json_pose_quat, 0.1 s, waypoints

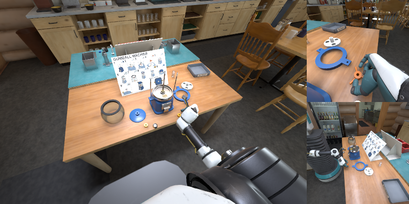R 440 -485 20, 58 -1 -82, -2 -100 -1, 24, tips 16 20 108, 17 74 108, 6 44 66, -10 43 58, -22 41 52. Base. Head -25 48. Camera 83 -38 711, 57 -28 -77, -42 -91 2
{"arm": {"position": [0.440, -0.485, 0.020], "rotation": [0.001, -0.953, 0.013, -0.304], "gripper": 0.024, "thumb": [0.016, 0.020, 0.108], "index": [0.017, 0.074, 0.108], "middle": [0.006, 0.044, 0.066], "ring": [-0.010, 0.043, 0.058], "little": [-0.022, 0.041, 0.052]}, "base": [0.000, 0.000, 0.000], "head": [-0.435, 0.838]}

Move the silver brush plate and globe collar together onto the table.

{"arm": {"position": [0.449, -0.467, 0.110], "rotation": [0.001, -0.953, 0.012, -0.304], "gripper": 0.025, "thumb": [0.017, 0.019, 0.106], "index": [0.017, 0.076, 0.107], "middle": [0.006, 0.044, 0.073], "ring": [-0.010, 0.042, 0.064], "little": [-0.022, 0.040, 0.058]}, "head": [-0.432, 0.839]}
